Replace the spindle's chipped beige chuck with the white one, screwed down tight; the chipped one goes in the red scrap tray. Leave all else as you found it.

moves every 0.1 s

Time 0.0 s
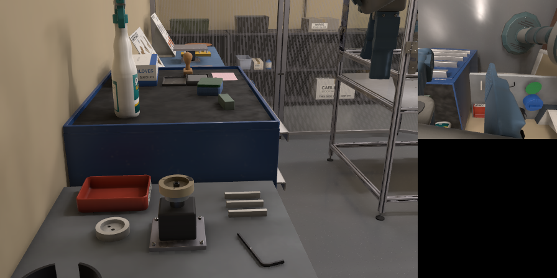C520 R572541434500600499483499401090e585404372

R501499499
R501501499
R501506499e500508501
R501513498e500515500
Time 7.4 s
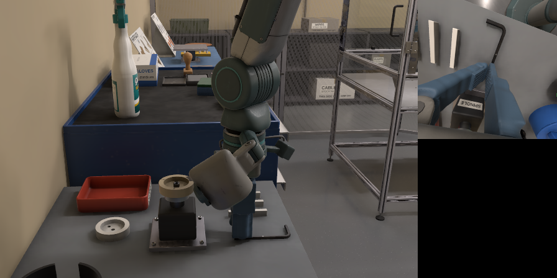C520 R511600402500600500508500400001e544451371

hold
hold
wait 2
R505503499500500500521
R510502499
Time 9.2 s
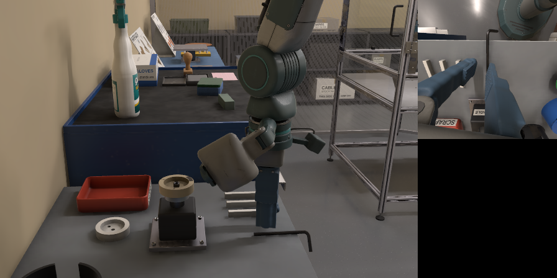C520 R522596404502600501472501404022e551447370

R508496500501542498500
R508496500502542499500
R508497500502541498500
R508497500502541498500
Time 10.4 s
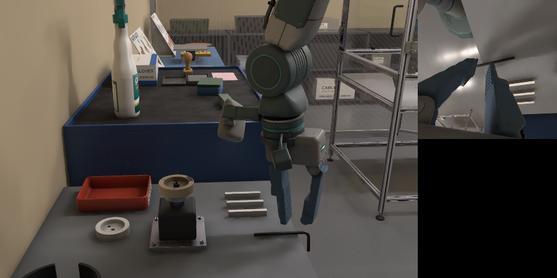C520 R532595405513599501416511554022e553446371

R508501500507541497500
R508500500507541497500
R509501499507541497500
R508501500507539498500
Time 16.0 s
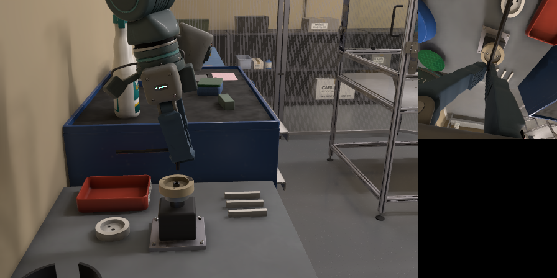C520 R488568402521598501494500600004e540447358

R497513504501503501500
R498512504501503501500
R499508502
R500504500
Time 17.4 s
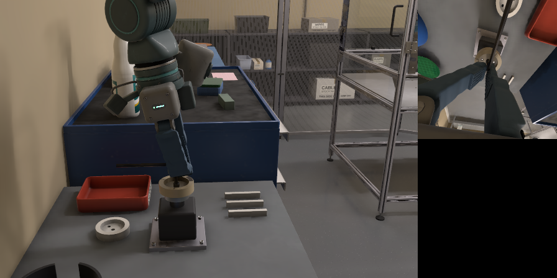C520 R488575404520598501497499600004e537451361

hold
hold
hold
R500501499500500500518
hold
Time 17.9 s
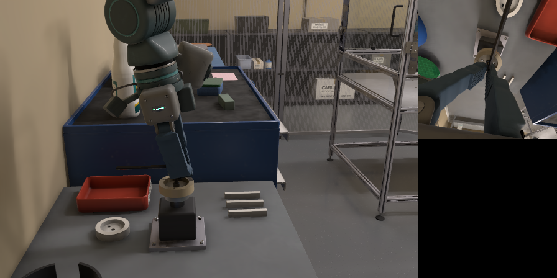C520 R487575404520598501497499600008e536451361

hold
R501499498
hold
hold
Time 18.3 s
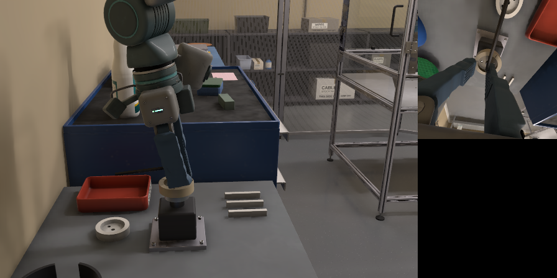C520 R487576404520598501497499600024e536451361

R501498499
R501498500
R497498501500499502500
R491498501500497505500
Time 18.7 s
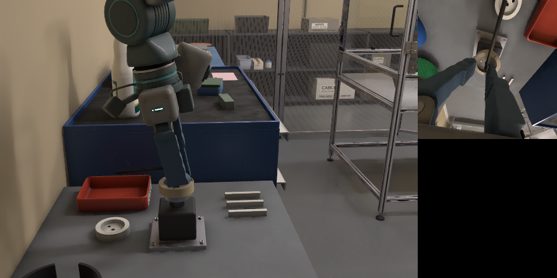C520 R486576404518598501496499600024e536451362

R490497499499497506500
R493498497499498504500
R497499497500499502500
hold
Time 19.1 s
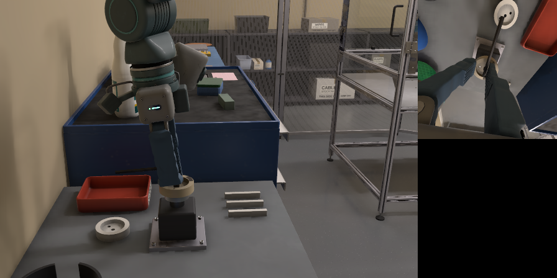C520 R483576404513599501493500600024e537451361

hold
R501498499
hold
R501498499500500500476
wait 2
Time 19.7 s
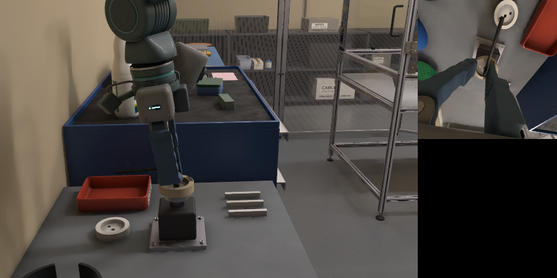C520 R483575404513599501493500600014e537451361

hold
hold
hold
hold
hold
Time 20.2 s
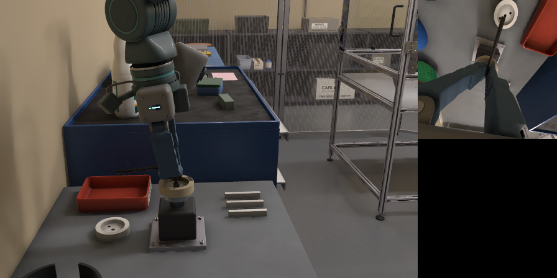C520 R483575404513599501493500600004e537451361

R501499499500499506500
R501499498499495511500
R501499498498482510500
R501500498499466505500
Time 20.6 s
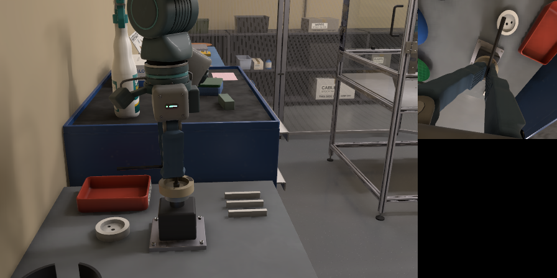C520 R483575404501600500475500597004e541448361

R501500497500454502500
R501500497500448501500
R502500497500446500500
R502500497500446500500
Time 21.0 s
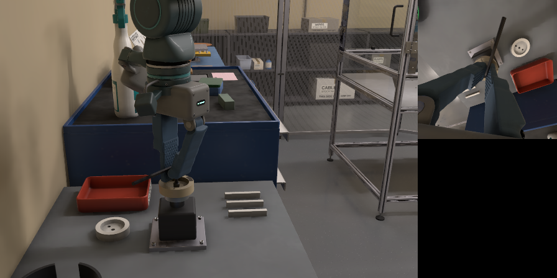C520 R483575403500600500415500553004e542447360

R502500498500446500500
R503500498500446500500
R503500499500446500500
R503500499500446500500
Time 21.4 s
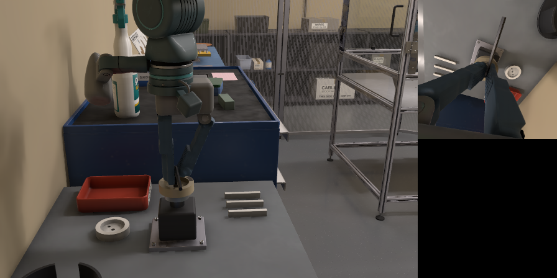C520 R484575402500600500403500476004e542446360

R503500500500446500500
R503500500500446500500
R502500501501446500500
R502500501501446500500
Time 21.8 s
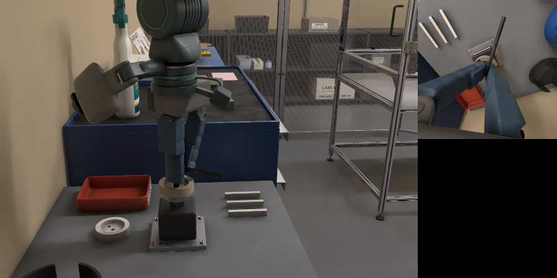C520 R485575402499600500450500414004e543446360

R502500501500446499500
R502500501500447499500
R501500501501447499500
R501500501501446499500
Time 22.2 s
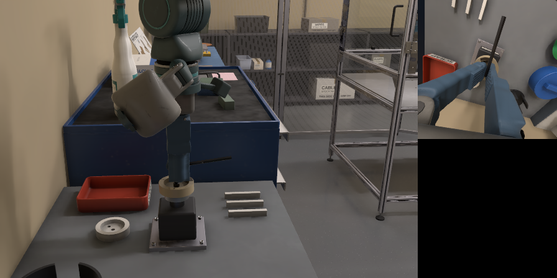C520 R486575403499600500526500403004e543446360

R501500502500446499500
R500500502500446499500
R500500501501446500500
R499500501502446500500
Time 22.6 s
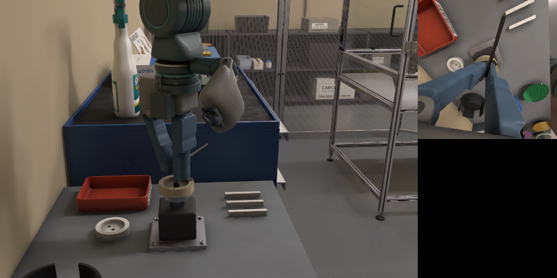C520 R486575404499600500587501452004e543446361

R499500501501446499500
R498500501501446499500
R498500500501446500500
R498500500501447500500
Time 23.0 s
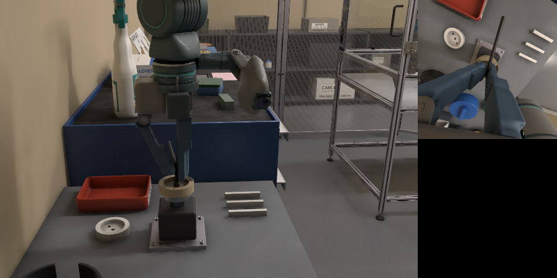C520 R485575404500600499596500529004e543447361

R498500500501455500500
R499500499501466500500
R499500499501481501500
R500500499501493501500
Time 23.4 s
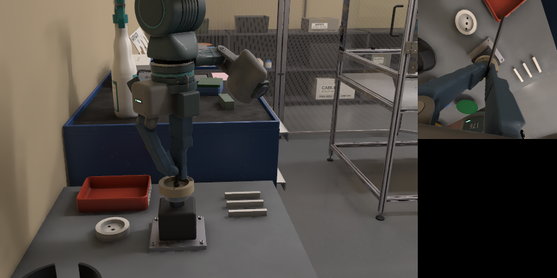C520 R485575404500600499576500565004e542447361

hold
hold
R501496499500509500500
R501492499500520500500
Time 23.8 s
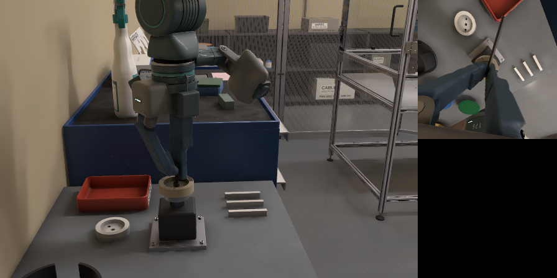C520 R485575404500600500581500559004e543447361

R502491499500534500500
R503493498500545500500
R503495497500551500500
R503497497500553500500
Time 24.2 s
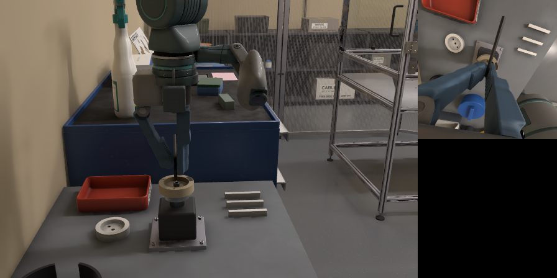C520 R485572404500600500600500496004e544445360

R503498497499553500500
R502498497499553501500
R501497497500553501500
R501497497500554501500
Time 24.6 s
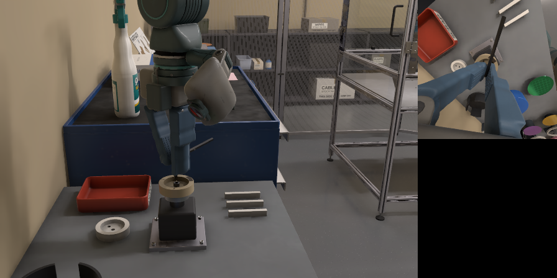C520 R486572403500600500567500426004e544445360

R501498497499554501500
R501498497499553501500
R500498497500553500500
R499497497500554500500
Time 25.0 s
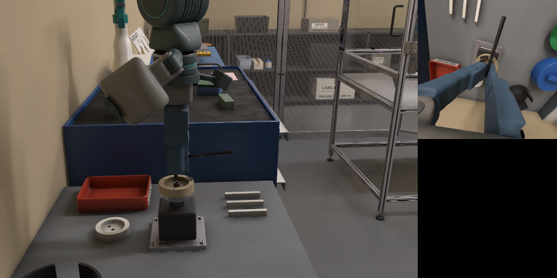C520 R486572403500600500494500400004e545444359

R499498497500554501500
R499498498500553501500
R499498498500553501500
R498499498500554501500
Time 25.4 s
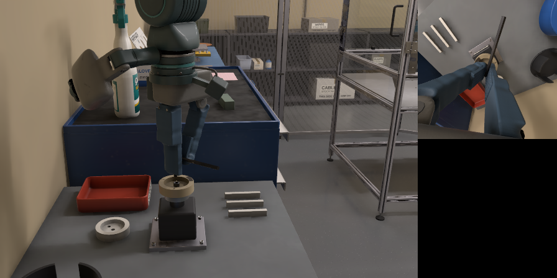C520 R485571402499600500425499434004e544444359

R499499499500554500500
R499499500500554500500
R499499500500554500500
R499499500501554501500
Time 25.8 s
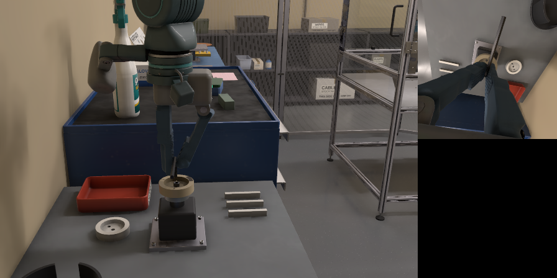C520 R484572402500600500400500509004e544445359

R499499500501554500500
R500499500500554500500
R500500501500554500500
R501500501500554500500
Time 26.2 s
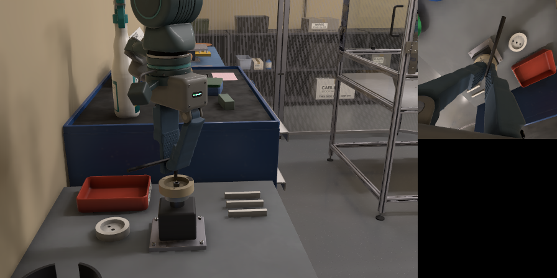C520 R483572403500600500437500578004e543445360

R501500501500551500500
R501500501500545500500
R501502500500529500500
R501503499500513500500
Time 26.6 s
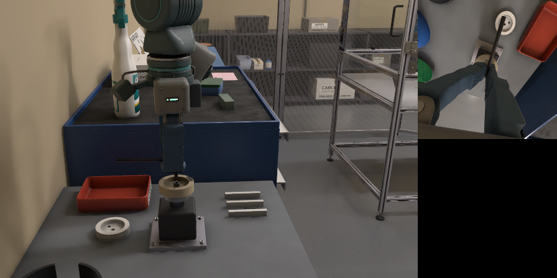C520 R484573404500600500486500599004e543446360

hold
R501499499500501500500
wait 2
R501499499
R501500499
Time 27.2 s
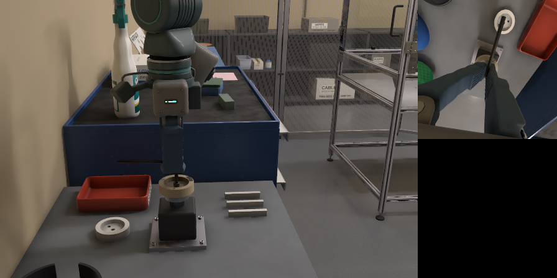C520 R484574404500600500488500599004e542446361

R501501499
R501501499
R501502499
R500503499
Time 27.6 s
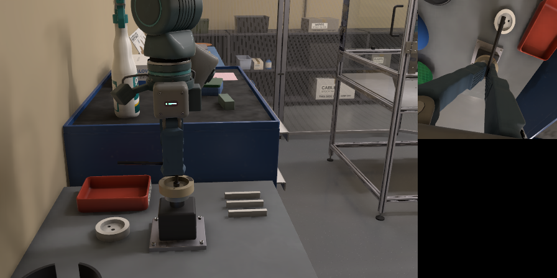C520 R484575404500600500488500599004e542447361

hold
hold
R500500498501483501500
R500500497501465501500
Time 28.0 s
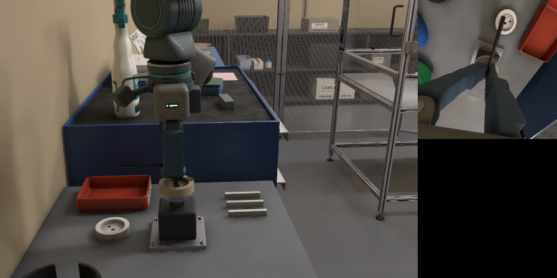C520 R484575404500600500479500598004e542447361

R500500497500453500500
R500500497500448500500
R501500497500446500500
R501500497500446501500
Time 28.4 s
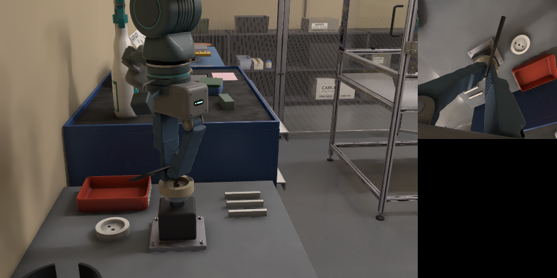C520 R484575403500600500419500559004e542447360

R502500497500446501500
R502500498500446500500
R502500498500446500500
R503500498500445500500
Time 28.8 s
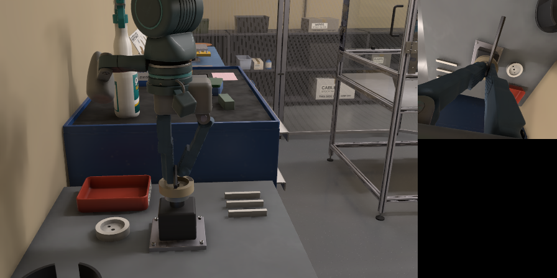C520 R484575402500600500401500484004e542446360

R503500499500445500500
R503500499500446500500
R502500500500447500500
R502500500500446500500
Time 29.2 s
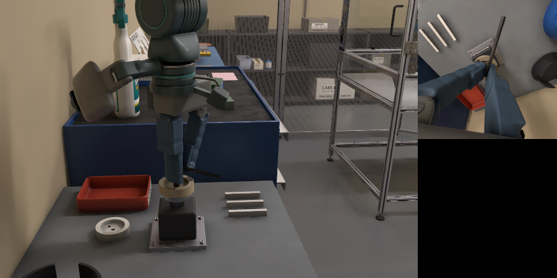C520 R485575402500600500442500418004e543446360

R502500501500446500500
R502500501500446500500
R501500501501446499500
R501500501501446499500
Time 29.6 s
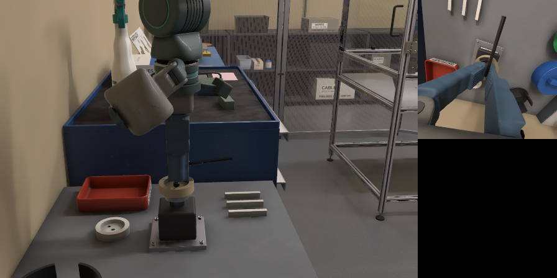C520 R486575403499600500518500402004e543446360

R501500501501446499500
R500500501500446500500
R500500501500446500500
R499500501501446499500
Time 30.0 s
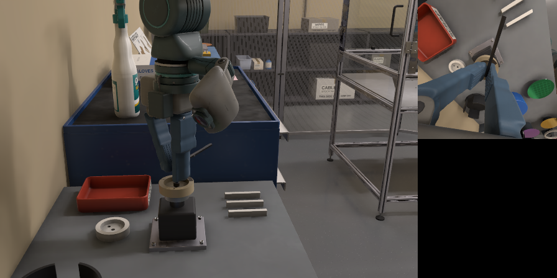C520 R486575404499600499583500444004e543446361

R499500501502446499500
R499500500501446500500
R498500500501446500500
R498500500501447500500
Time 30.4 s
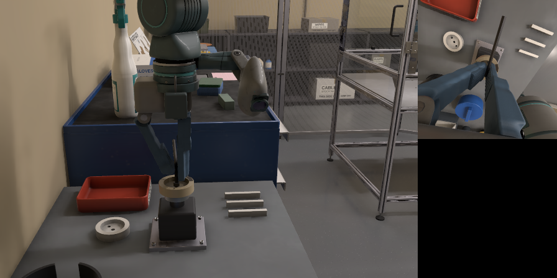C520 R485575404500600499598500519004e543447361

R498500500501455500500
R499500499501466500500
R499500499501480501500
hold
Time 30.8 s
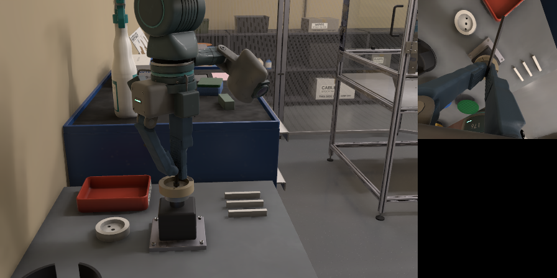C520 R485575404500600500576500565004e542447361

hold
hold
R500496499500509500500
R501492499500520500500
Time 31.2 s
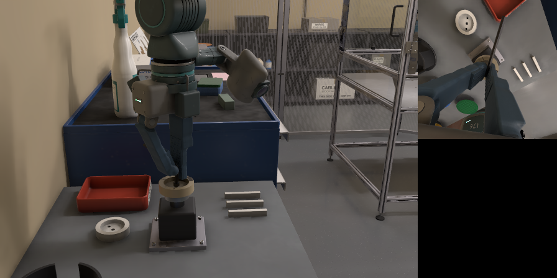C520 R485575404500600500578500562004e543447361

R502490499501534501500
R503492498500544501500
R503496497500550500500
R502498498499553500500
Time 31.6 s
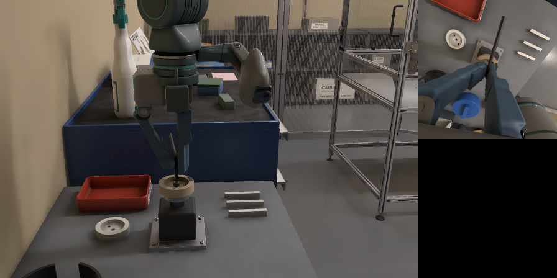C520 R485572404500600500600500507004e544445360

R502498497499554500500
R502497497499553501500
R502497496500553501500
R501498497500554501500
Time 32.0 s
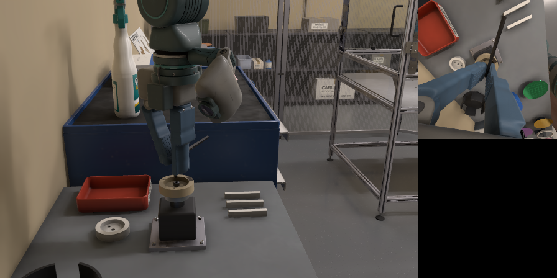C520 R486572403500600500575500433004e545445359

R501498497500554500500
R500498497499553501500
R500497497500553501500
R500497497500554501500
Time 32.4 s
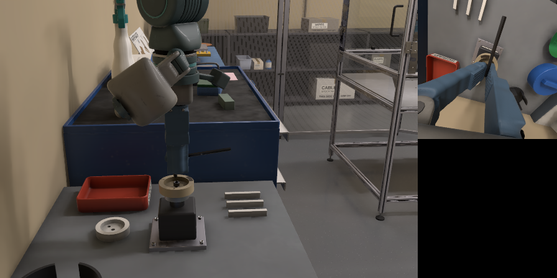C520 R485572403500600500504500400004e545444359

R499498497500554501500
R499498498500553501500
R499498499500553501500
R499499499500554501500
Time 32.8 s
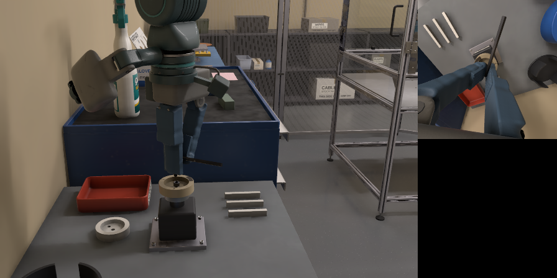C520 R485571402500600500432500427004e544444359

R499499499500554500500
R498499499500554500500
R498499500500554501500
R500500500500554501500
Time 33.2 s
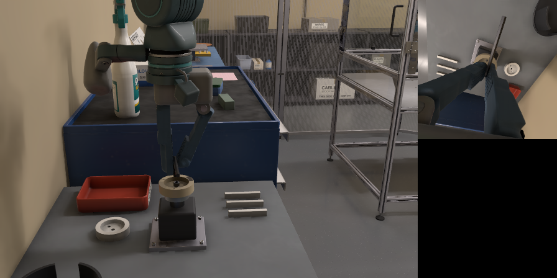C520 R484571402499600500400499498004e544445359

R501499500500554500500
R500499501500554500500
R500499501500554500500
R500500501500554500500
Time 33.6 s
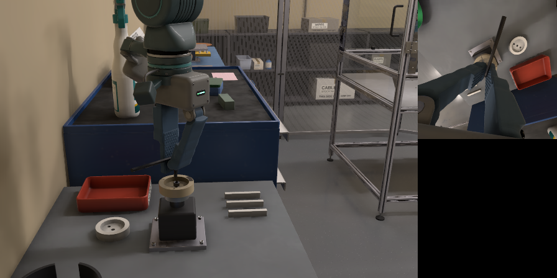C520 R483572403499600500429500571004e544445360

R501500501500551500500
R501501500500545500500
R501502500500529500500
R501503499500513500500
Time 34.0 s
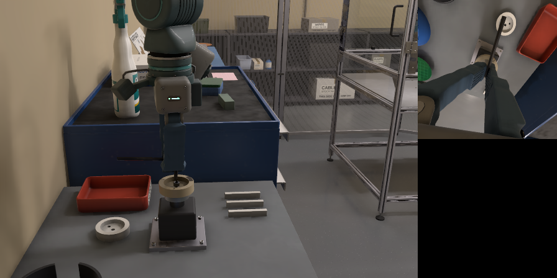C520 R484573404500600500485500599004e543446360

hold
R501499499500501500500
hold
hold
R501499499
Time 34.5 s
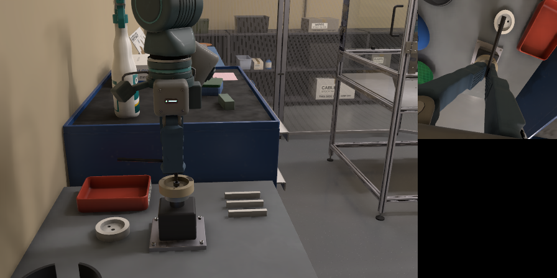C520 R484573404500600500488500599004e543446360

R501500498
R501501498
R501501499
R501502499
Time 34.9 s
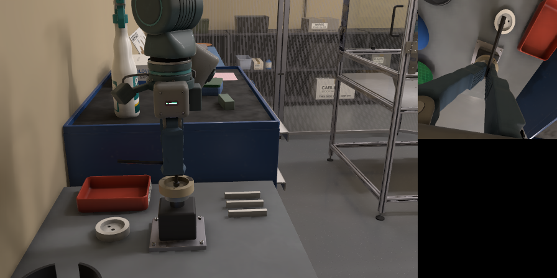C520 R484574404500600500488500599004e542446361

R501503499
hold
hold
R500500498500483500500
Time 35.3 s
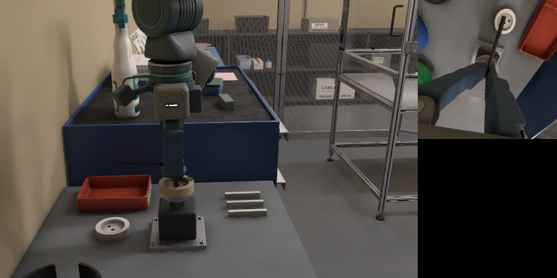C520 R484575404500600500486500599004e542447361

R500500498500465500500
R500500497500453500500
R500500497501448501500
R501500497501446501500
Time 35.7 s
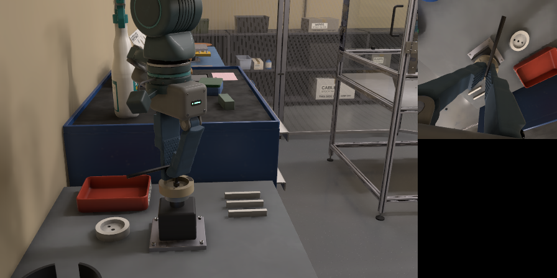C520 R484575403500600501425500567004e542447360

R501500497500446500500
R501500497500446500500
R502500498500446500500
R502500498500446500500
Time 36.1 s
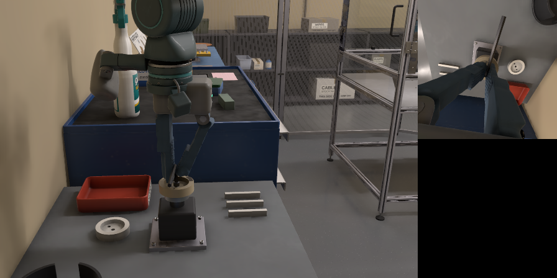C520 R484575402500600501400500494004e542446360

R502500498500445500500
R502500499500445500500
R502500499500446500500
R502500500500446500500
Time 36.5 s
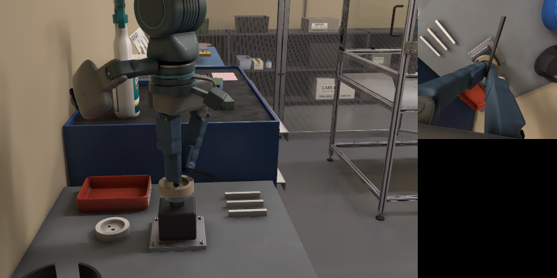C520 R485575402500600501435501424004e543446360

R502500500500446500500
R502500500500446500500
R502500500500446499500
R501500501500446499500
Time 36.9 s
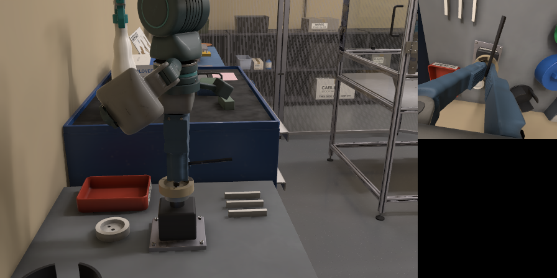C520 R486575403500600500508500400004e543446360

R501500501500446499500
R501500501500446500500
R500500501501446500500
R500500501501446500500
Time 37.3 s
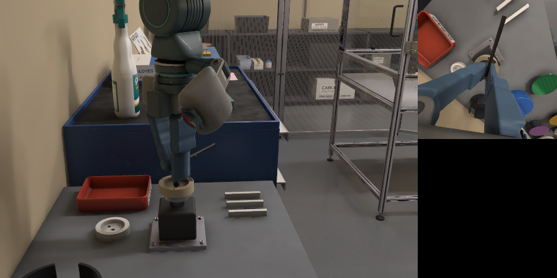C520 R486575403499600500577501436004e543446361

R500500501501446499500
R499500500501446499500
R499500500501446500500
R499500500501446500500
